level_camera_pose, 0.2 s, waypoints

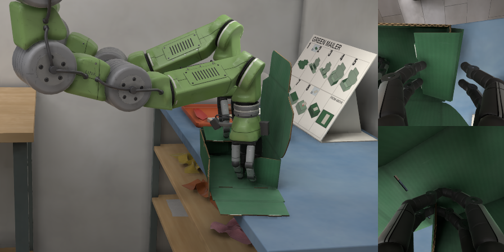R 167 513 1427, 10 100 1, 35 -4 93, 0, tips 18 -2 145, 18 7 145, -18 -5 141, -18 -18 143. L 135 450 1602, 13 99 -1, -7 1 100, 61, tips 19 43 147, 18 -34 147, -18 -43 147, -18 43 146. Base. Camera 531, 1 27 96, 100 -5 0
R542628607510600501535496593000t500500500i500500500m500500500r500500500 L534612650513599499493501600061t500500500i500500500m500500500r500500500 B500500500

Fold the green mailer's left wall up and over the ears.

R541632606509600500535497594000t500528480i500457468m500472476r500533483 L534611650513599500493501600057t500499500i500503500m500499499
